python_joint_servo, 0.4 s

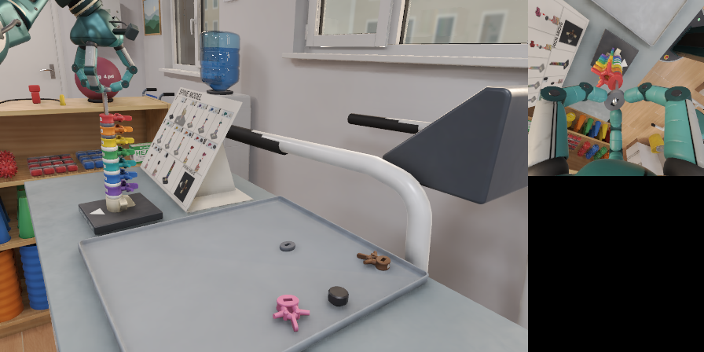R joints -53 43 85 -31 -98 -141, 442 392 1147, 0 0 -100, -100 -3 0, 28, tips 0 -23 136, 19 11 136, -19 11 136. Torso joints 840. Base. Camera 272 -439 1231, 55 77 -31, 82 -57 4
arm.servo_j([-0.931, 0.745, 1.478, -0.538, -1.716, -2.461])
arm.gripper.move(0.028)
arm.move_thumb(0.000, -0.023, 0.136)
arm.move_index(0.019, 0.011, 0.136)
arm.move_middle(-0.019, 0.011, 0.136)
torso.move(0.840)
base.move(0.000, 0.000, 0.000)

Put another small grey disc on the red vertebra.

arm.servo_j([-0.931, 0.734, 1.467, -0.536, -1.699, -2.450])
arm.gripper.move(0.024)
arm.move_thumb(0.000, -0.021, 0.135)
arm.move_index(0.018, 0.009, 0.135)
arm.move_middle(-0.017, 0.009, 0.135)
